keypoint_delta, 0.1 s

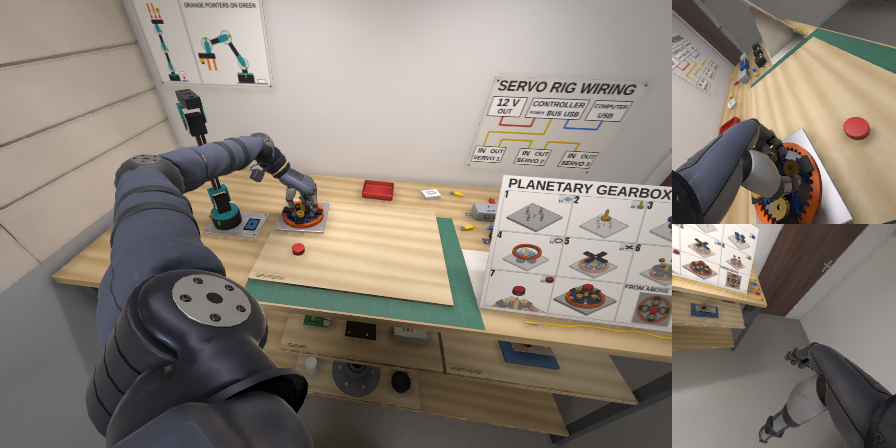R 534 277 -218, 0 100 0, 79 0 62, 96, tips 15 -12 123, 21 106 124, 4 106 125, -13 107 122, -28 104 102. L -96 490 642, 0 100 0, -100 0 8, 21, tips 18 -20 125, 15 -69 125, 6 -43 73, -10 -41 66, -21 -39 59. Base. Head 52 40. Camera 546, 0 64 77, 100 0 0

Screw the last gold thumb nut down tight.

R501500500 L498500511506501500493500501t495493498i500501500m500499501r500500500l500500500 B500500500
